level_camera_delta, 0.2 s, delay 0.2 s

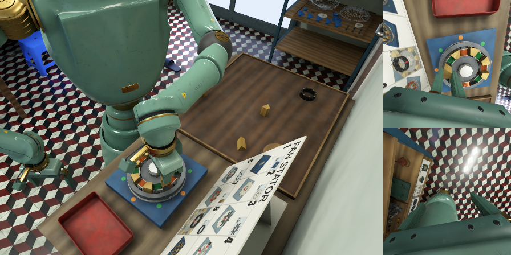R -467 804 442, 0 100 0, -100 0 1, 108. L -61 561 334, 0 100 1, -52 -1 86, 18. Base. Camera 1491, 1 75 66, 100 -1 0

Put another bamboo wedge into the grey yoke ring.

R500500500 L501502499500500500492 B500500500
